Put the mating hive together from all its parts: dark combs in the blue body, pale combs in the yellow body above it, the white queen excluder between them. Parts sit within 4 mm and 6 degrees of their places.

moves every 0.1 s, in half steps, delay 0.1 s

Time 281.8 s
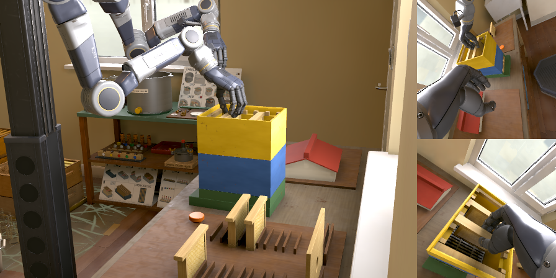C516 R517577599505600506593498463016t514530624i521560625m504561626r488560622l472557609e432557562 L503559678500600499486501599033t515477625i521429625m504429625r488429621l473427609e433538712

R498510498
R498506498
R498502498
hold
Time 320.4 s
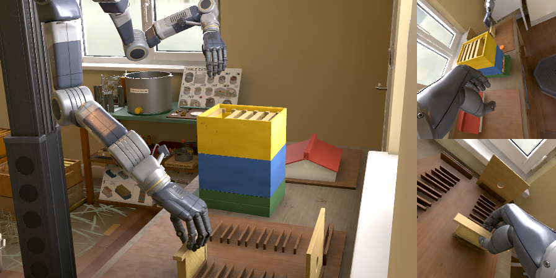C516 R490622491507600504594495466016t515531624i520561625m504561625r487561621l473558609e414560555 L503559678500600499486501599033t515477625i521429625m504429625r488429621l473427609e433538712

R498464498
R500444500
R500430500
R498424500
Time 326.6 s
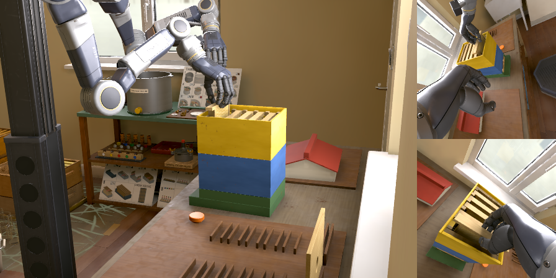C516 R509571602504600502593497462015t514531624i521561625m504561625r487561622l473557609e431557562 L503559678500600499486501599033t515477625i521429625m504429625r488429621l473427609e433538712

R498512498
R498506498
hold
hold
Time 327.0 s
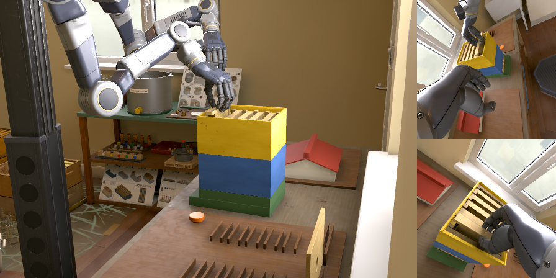C516 R509573602504600502593497462015t514531624i521561625m504561625r487561622l473557609e430557562 L503559678500600499486501599033t515477625i521429625m504429625r488429621l473427609e433538712

R498498498
hold
R498502498500498500500
R498506498
R498508498500498500500
R498506498
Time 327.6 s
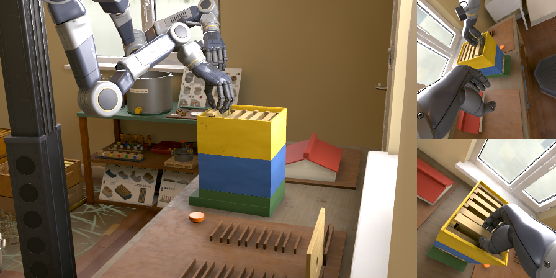C516 R509574602504600502593497463015t514531624i521561625m504561625r487561622l473557609e430558562 L503559678500600499486501599033t515477625i521429625m504429625r488429621l473427609e433538712

R498504498
hold
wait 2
Rt500507498i500496499m500497499r500499500
Rt501500500i500499500m500499500r500499500
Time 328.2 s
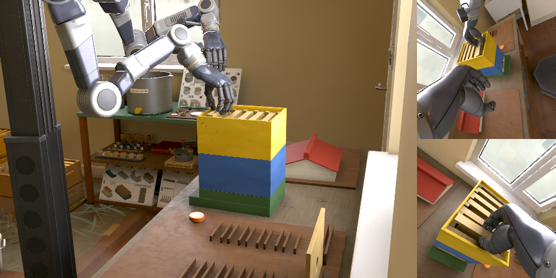C516 R509575602504600502593497464016t514531624i521561625m504561625r487561622l473557609e429558561 L503559678500600499486501599033t515477625i521429625m504429625r488429621l473427609e433538712

Rt500498500i500502500m500502500r500502500l500502500
Rt500498500i500503500m500503500r500503500l500503500
Rt499497500i500504500m500504500r500505500l500505500
Rm500504500r500504500l500504500
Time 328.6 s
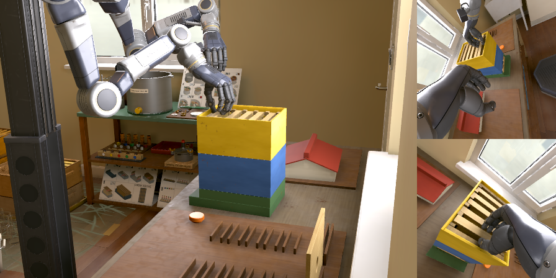C516 R509575602504600502593497464020t514528624i521563625m504563625r487563622l473560609e429558561 L503559678500600499486501599033t515477625i521429625m504429625r488429621l473427609e433538712

Rt500499500i500502500r500504500l500508500
Rl500508500
Ri500501500l500506500
Rt501500500r501500500
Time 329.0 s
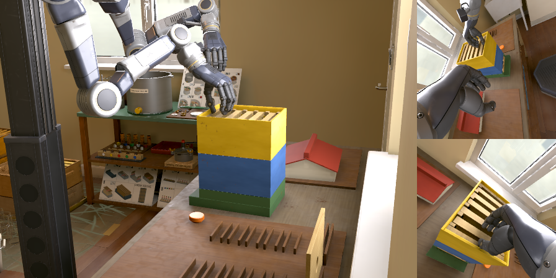C516 R509575602504600502593497464025t514527624i521566625m504566625r487568622l473569609e429558561 L503559678500600499486501599033t515477625i521429625m504429625r488429621l473427609e433538712

hold
hold
R498480498t500497500i500504500m500504500r500503500l500503500
R497462493
R500460467504502499500r500503500
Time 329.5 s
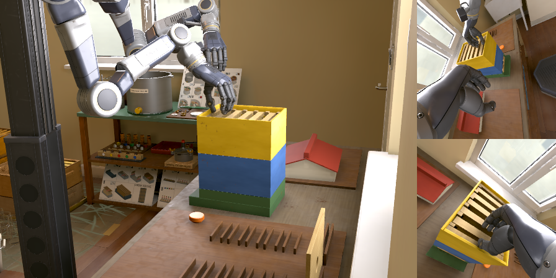C516 R509574602504600502593497464026t515526624i521567625m504567625r488568622l473570609e430558562 L503559678500600499486501599033t515477625i521429625m504429625r488429621l473427609e433538712

R502466436506506497500
R502476418504506497500
R501488412504506499500
R501496410504506499500
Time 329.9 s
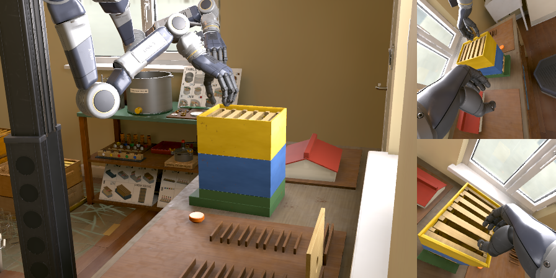C516 R510566588506600505592497460032t515524624i521570625m503570626r488571622l473572609e427559558 L503559678500600499486501599033t515477625i521429625m504429625r488429621l473427609e433538712

R503498410504506497500
R505498411504504497500
R505500411502506500500
R505502409502506500500
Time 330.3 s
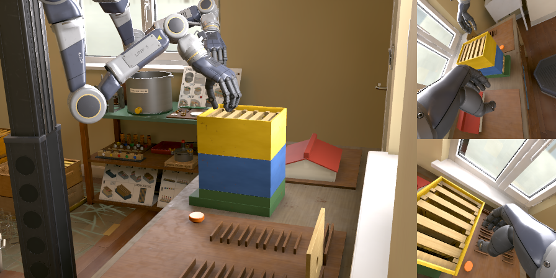C516 R511566569507599507590497457032t515524624i521570625m503570626r488571622l473572609e421560556 L502559678500600499486501599033t515477625i521429625m504429625r488429621l473427609e433538712

R504504407504506497500
R503508410504506497500
R503514412504506497500
R503518410504506497500
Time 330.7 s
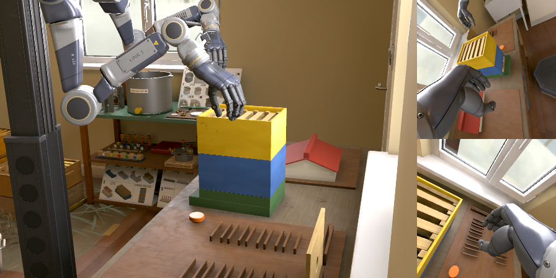C516 R512567552508599509588497453032t515524624i521570625m503570626r488571622l473572609e419560555 L503559678500600499486501599033t515477625i521429625m504429625r488429621l473427609e433538712

R505520409504506497500
R505524411504506497500
R507524411504508497500
R508526413504506499500
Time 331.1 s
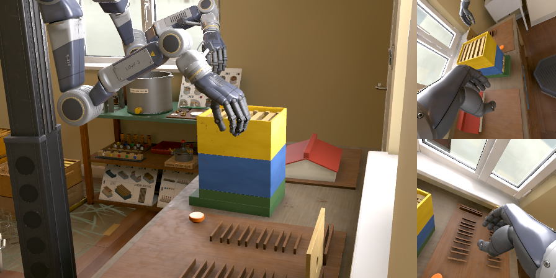C516 R514572530510599512586498449032t515524624i521570625m503570626r488571622l473572609e420560554 L503559678500600499486501599033t515477625i521429625m504429625r488429621l473427609e433538712

R508528413504506497500
R508528415504506497500
R508528415504506497500
R510528417504506497500
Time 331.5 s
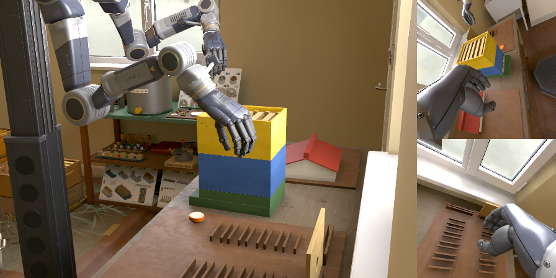C516 R517579511512598515583499445032t515524624i521570625m503570626r488571622l473572609e426559550 L503559678500600499486501599033t515477625i521429625m504429625r488429621l473427609e433538712

R512526416504506497500e531490470
R512524416502508498500
R510526417502506500500
R513526418502506498500
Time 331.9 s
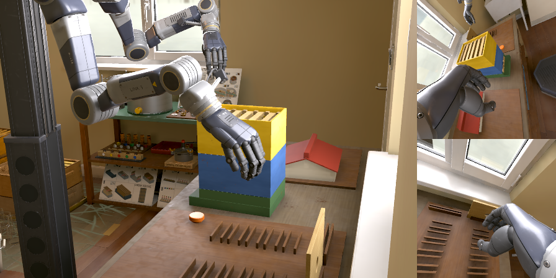C516 R519584495514598517581499441032t515524624i521570625m503570626r488571622l473572609e431557545 L503559678500600499486501599033t515477625i521429625m504429625r488429621l473427609e433538712

R515528418502506498500
R517530419502504498500
R517530419502504498500
R516528428502506498500
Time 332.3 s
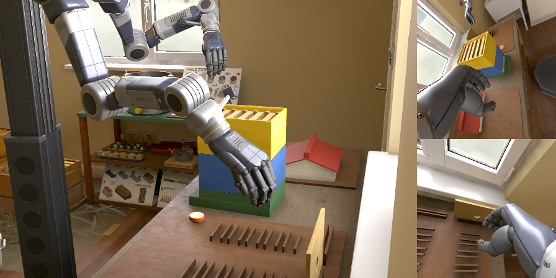C516 R523591476515597519579500439032t515524624i521570625m503570626r488571622l473572609e440552536 L503559678500600499486501599033t515477625i521429625m504429625r488429621l473427609e433538712

R513524440502506498500
R510518455
R506512468500502500500
R501504485
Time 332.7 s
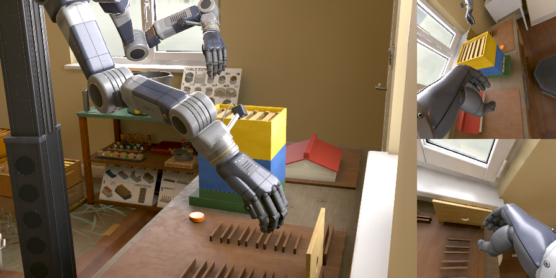C516 R527597462517596521577500436032t515524624i521570625m503570626r488571622l473572609e447543525 L503559678500600499486501599033t515477625i521429625m504429625r488429621l473427609e433538712

R499500496
hold
hold
hold
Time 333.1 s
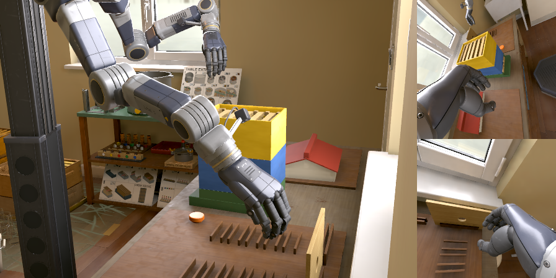C516 R527597461516597520577500436032t515524624i521570625m503570626r488571622l473572609e447543524 L502559678500600499486501599033t515477625i521429625m504429625r488429621l473427609e433538712

hold
R498498502
R499498504
hold
hold
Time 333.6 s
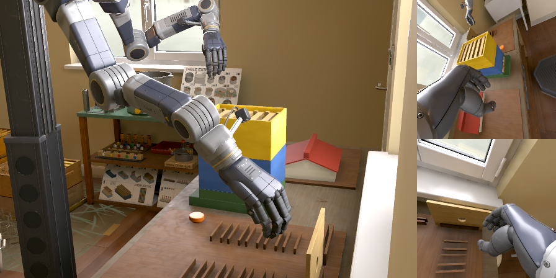C516 R527597461517597520577500436032t515524624i521570625m503570626r488571622l473572609e447543525 L503559678500600499486501599033t515477625i521429625m504429625r488429621l473427609e433538712

hold
B499497503
B495488512
B489476525
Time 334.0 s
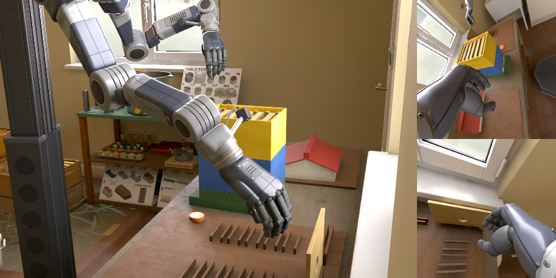C516 R528597462516597520577500436032t515524624i521570625m503570626r488571622l473572609e447543525 L502559678500600499486501599033t515477625i521429625m504429625r488429621l473427609e433538712

B484464538
B481454547
B478447553
R497502494 B477445556
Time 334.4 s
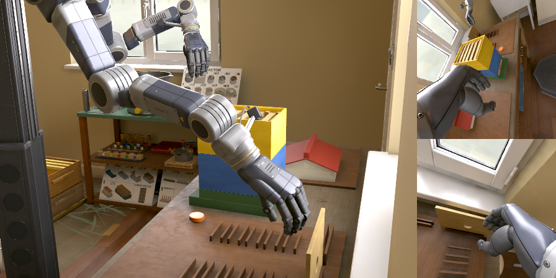C516 R536597462514597522584500446032t515524624i521570625m503570626r488571622l473572609e448543516 L484559674501600499474501596033t515477625i521429625m504429625r488429621l473427609e414538701

B478445556
B480449553
B482456546
B486466536
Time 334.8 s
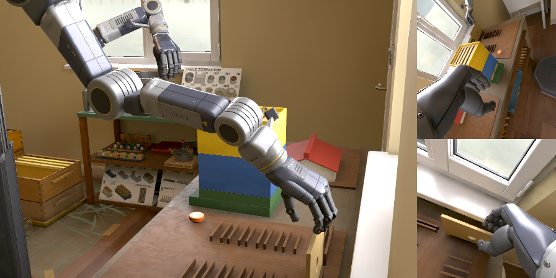C516 R548598464510596524592500461032t515524624i521570625m503570626r488571622l473572609e452543503 L461559664501600500458500591033t515477625i521429625m504429625r488429621l473427609e387538680

B490477524
B495489512
R497496507
hold
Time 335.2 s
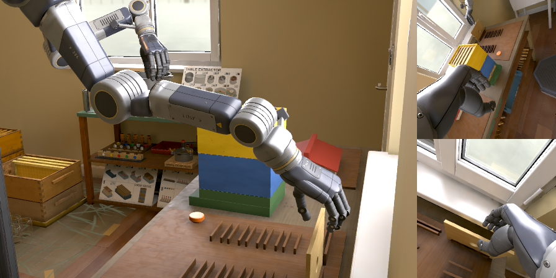C516 R552598466508596525594500467032t515524624i521570625m503570626r488571622l473572609e455543498 L453559660501600500452500588033t515477625i521429625m504429625r488429621l473427609e376538668

hold
hold
hold
hold
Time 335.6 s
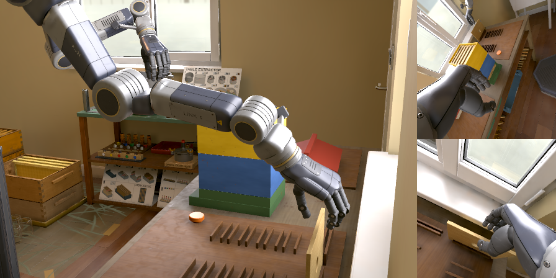C516 R553597467508597525594500467032t515524624i521570625m503570626r488571622l473572609e455543498 L453559661501600500452501588033t515477625i521429625m504429625r488429621l473427609e376538669

hold
hold
hold
R496504501
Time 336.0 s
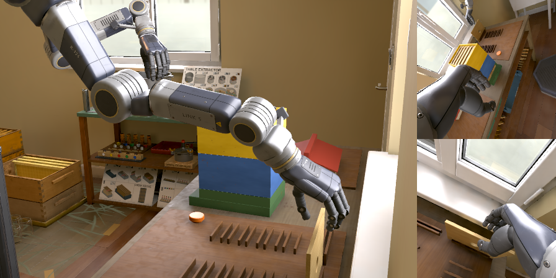C516 R552598466508597525594500467032t515524624i521570625m503570626r488571622l473572609e455543498 L453559661500600500452501588033t515477625i521429625m504429625r488429621l473427609e376538668

R491510498
R489520496500502500500
R491526498
R496526501
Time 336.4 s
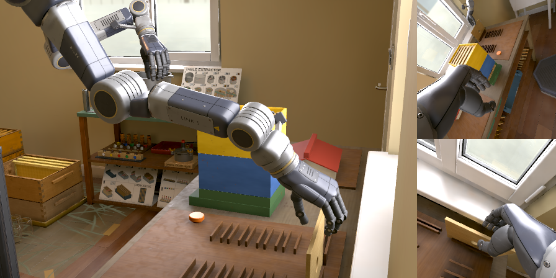C516 R551602466508597525594501466032t515524624i521570625m503570626r488571622l473572609e454544498 L453559661501600500452501588033t515477625i521429625m504429625r488429621l473427609e376538668

R500520500
R500514500
R498510500
hold
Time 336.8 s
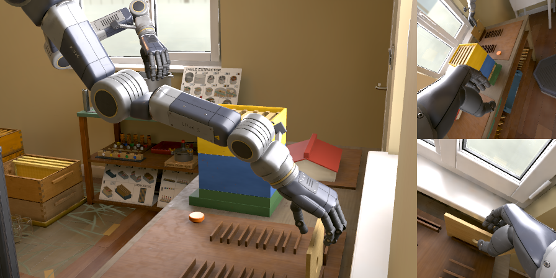C516 R551606466508597525594500466032t515524624i521570625m503570626r488571622l473572609e455543497 L453559661500600500452501588033t515477625i521429625m504429625r488429621l473427609e376538668

R498500498
hold
hold
Rt500504500i500496500m501495500r500495500l500496500
Rt500505500i500495500r500494500l500495500
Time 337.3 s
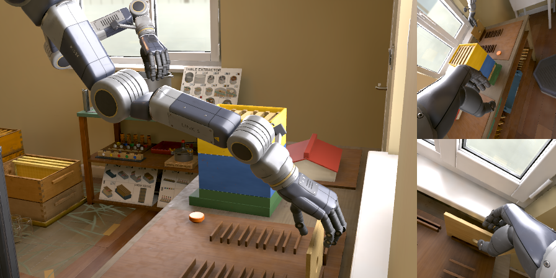C516 R551606466508597525594500466031t515524624i521570625m504570626r488570622l473572609e455543497 L453559661501600500452501588033t515477625i521429625m504429625r488429621l473427609e376538668

Ri500495500m500494500
Rt500504500i500495500m500494500r500494500l500495500
Rt500504500i500495500m500494500r500494500l500495500
Ri500495500m500494500r500494500l500494500
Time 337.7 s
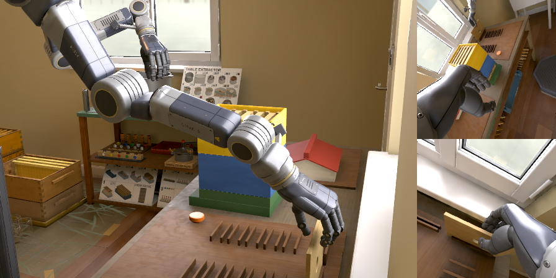C516 R551606466508597525594500466019t515529624i521564626m504563626r488563622l472566609e455543497 L453559661500600500452501588033t515477625i521429625m504429625r488429621l473427609e376538668

Rt500504500i500494500m500494500r500494500l500494500
Rt500504500i500494500m500494500r500494500l500494500
Rt500504500i500494500m500494500r500494500l500494500
Rt500504500i500494499m500494499r500494500l500494500
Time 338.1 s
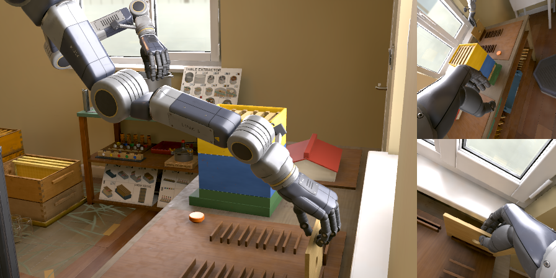C516 R551606466508597524594500466007t515534624i521556626m504555626r488555622l472558610e455543497 L453559661501600500452501588033t515477625i521429625m504429625r488429621l473427609e376538668

Rt500501500i500495500m500499499l500494500
Rt501514495i500494497m500497497r500497499l500495500
Rt503527488i499489494m500494496r501495498
Rt505536482i499485491m501491495r501494497l501497499
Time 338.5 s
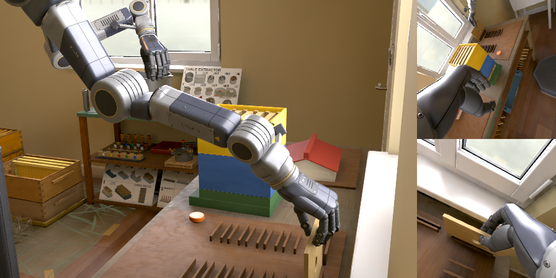C516 R551606466508597524594500466004t515535624i521553625m504553625r487553623l472552610e455543497 L453559661501600500452501588033t515477625i521429625m504429625r488429621l473427609e376538668

R500498498t505534483m501492496
Rt504533484i498484493m501491496
Rm500492497l501497499
hold
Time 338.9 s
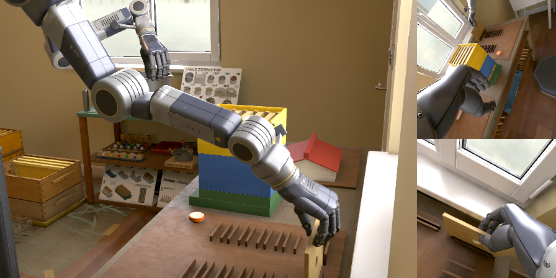C516 R552606466508597525594500466002t516535624i528551624m504552625r488552622l473551609e455543497 L453559661501600500452501588033t515477625i521429625m504429625r488429621l473427609e376538668

Ri491485493m500493497
hold
Rt504534483i492484492l501498499
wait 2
R496488499t505534483i501486493r501494497l502497499
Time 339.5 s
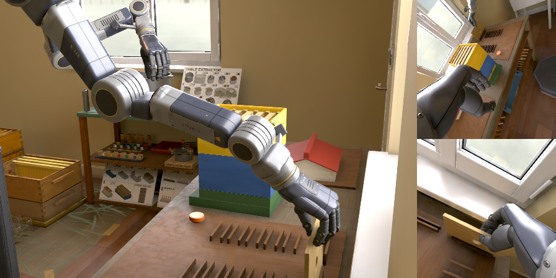C516 R552606466508597525594500467002t515535624i518552624m504552625r487552622l472552610e455543497 L453559661500600500452501588033t515477625i521429625m504429625r488429621l473427609e376538668

R496478499
R498462498
R496452501t504534483i496484492
R496448501500502500500
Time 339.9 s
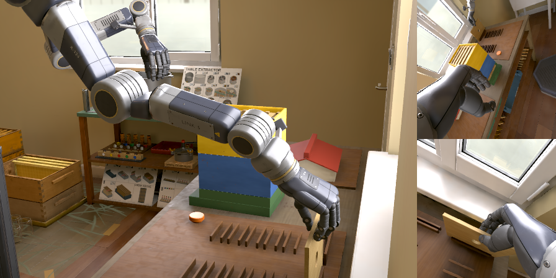C516 R552602466509597525594500467002t516535624i525552624m504552625r488552622l473551609e455543498 L453559661500600500452500588033t515477625i521429625m504429625r488429621l473427609e376538668

R496450503
R495450507t502534483i493483491l499499499
R492454510
R490460512
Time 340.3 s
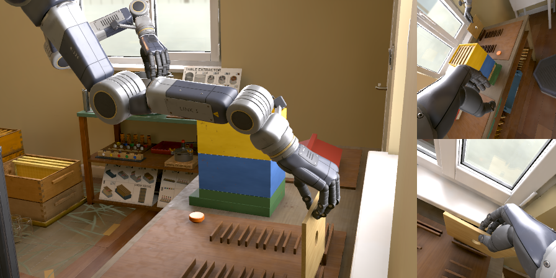C516 R551590467509597524594500466002t517535624i525552625m504552625r488551621l474550609e453545500 L453559661500600500452501588033t515477625i521429625m504429625r488429621l473427609e376538668

R490466512
R492472510
R493480507
R494488503
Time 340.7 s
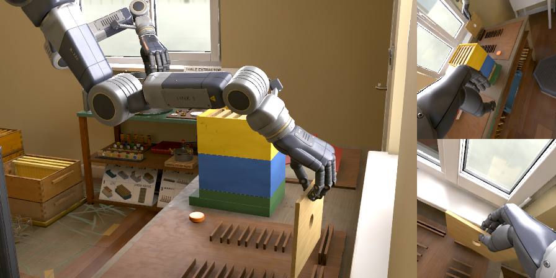C516 R550583469509597524594500466002t517536624i524553625m504552625r488550621l473549608e452546501 L453559661500600500452501588033t515477625i521429625m504429625r488429621l473427609e376538668

hold
hold
hold
R493494505504504501500
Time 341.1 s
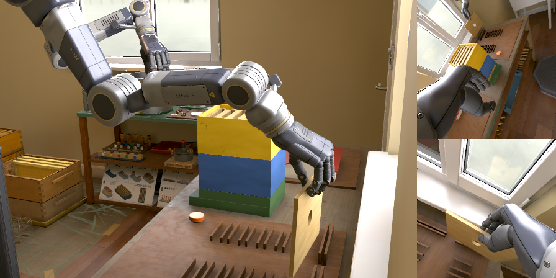C516 R549582469509597524594500466002t517536624i524553625m504552625r488550621l473549608e452546501 L453559661500600500452501588033t515477625i521429625m504429625r488429621l473427609e376538668

R486486511509508502500
R479480518513510506500
R476476523518512507500
R474474525520514506500t501533483i496481490
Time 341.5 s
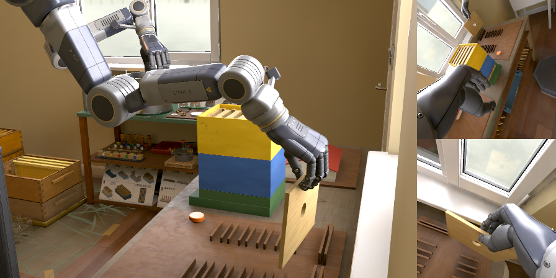C516 R546579474508594533591507459002t517536624i524553625m504552625r488550621l473549608e451547503 L453559661500600500452501588033t515477625i521429625m504429625r488429621l473427609e376538668

R474474525520516506500
R476476525520516508500
R476478523520514508500i499481491
R478480523520514508500
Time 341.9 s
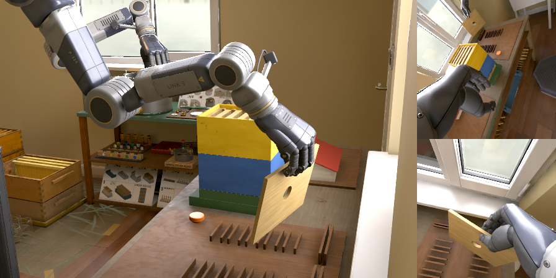C516 R541574479507589544586517451002t516537623i520554625m504552625r488550621l473549608e450548505 L453559661500600500452501588033t515477625i521429625m504429625r488429621l473427609e376538668

R480482524520514508500
R480484524520514506500t502532484i501482492r500498499
R478484525520514506500
R478484525520514508500i499480491
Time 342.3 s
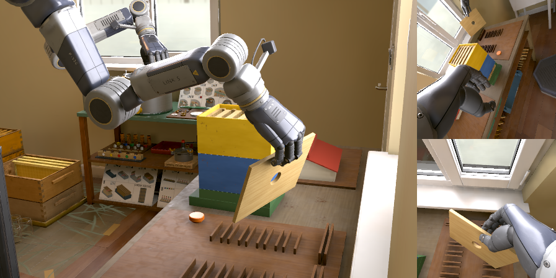C516 R537570485509582556578529445002t516537623i524554625m504552625r488550621l473549608e449549507 L453559661500600500452501588033t515477625i521429625m504429625r488429621l473427609e376538668

R480484522520516508500t501533484i493478488
R481484520522516506500
R481486520520514506500i495479489r501495498l501500500
R482488522520514508500i498481491m501492496
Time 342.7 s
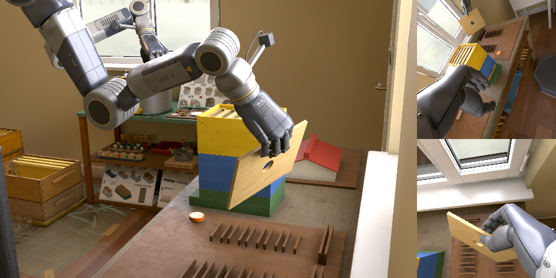C516 R533567491512572568569543441002t514536624i521553625m504552625r487551621l473550608e448550510 L453559661500600500452501588033t515477625i521429625m504429625r488429621l473427609e376538668

R482486524520514508500
R482488524520514506500
R484488521520514506500
R484488523520514508500
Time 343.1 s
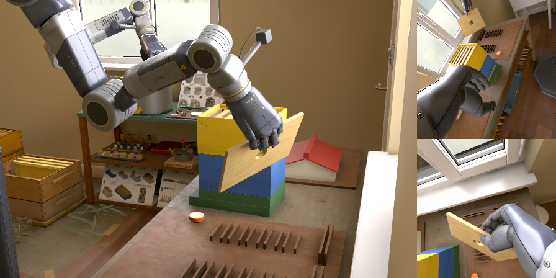C516 R530564496516564575560554441002t514536624i522554625m505553625r487551621l473550609e446551511 L453559661500600500452501588033t515477625i521429625m504429625r488429621l473427609e376538668

R483490526520514508500
R483492526520516506500
R483492528522516506500
R483494528522514506500
